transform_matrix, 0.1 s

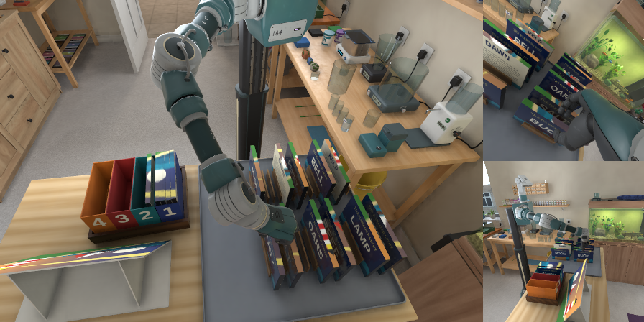R 623 -281 160, -1 -1 -100, 27 96 -1, 32, tips 15 23 124, 24 70 125, 6 70 125, -10 41 66, -21 39 59. Base. Camera 844 -473 757, -60 27 -76, 40 92 1
matrix: -0.964 0.266 -0.013 0.623 0.266 0.964 -0.006 -0.281 0.011 -0.010 -1.000 0.160; gripper: 0.032; thumb: 0.015 0.023 0.124; index: 0.024 0.070 0.125; middle: 0.006 0.070 0.125; ring: -0.010 0.041 0.066; little: -0.021 0.039 0.059
base: 0.000 0.000 0.000

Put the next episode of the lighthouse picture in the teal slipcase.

matrix: -0.964 0.266 -0.014 0.625 0.266 0.964 -0.007 -0.280 0.011 -0.010 -1.000 0.150; gripper: 0.025; thumb: 0.015 0.028 0.124; index: 0.024 0.065 0.125; middle: 0.006 0.064 0.125; ring: -0.010 0.041 0.065; little: -0.022 0.039 0.059
